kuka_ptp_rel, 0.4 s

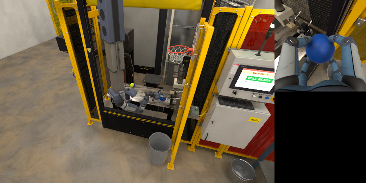R joints -74 46 120 0 -106 134, 158 562 994, 23 83 -51, 59 -54 -60, 66, tips 0 -40 148, 41 0 148, -1 43 147, -48 0 147. Torso joints 156. Base. Camera 1176 -578 2207, -65 47 -60, 58 82 1

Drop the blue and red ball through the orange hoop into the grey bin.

PTP_REL {A1 0.00, A2 -0.38, A3 0.12, A4 -0.01, A5 0.26, A6 0.01}
GRIP(51.3)
SET_torso({t1 11.5})
